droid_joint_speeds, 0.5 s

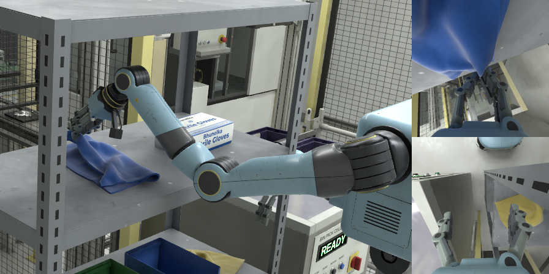R joints 27 0 81 0 -108 0, 516 -241 1100, 0 0 -100, 0 100 0, 104. L joints 64 12 65 3 -86 -26, 750 381 1439, 67 14 -73, 18 92 34, 4. Torso joints 747. Camera -530 1491 2004, 58 -75 -31, -77 -64 10

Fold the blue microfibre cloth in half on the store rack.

[0.00, 0.00, 0.00, 0.00, 0.00, 0.00, 0.00, 0.19, 0.07, -0.28, 0.26, 0.12, -0.16, 1.00, 0.000]
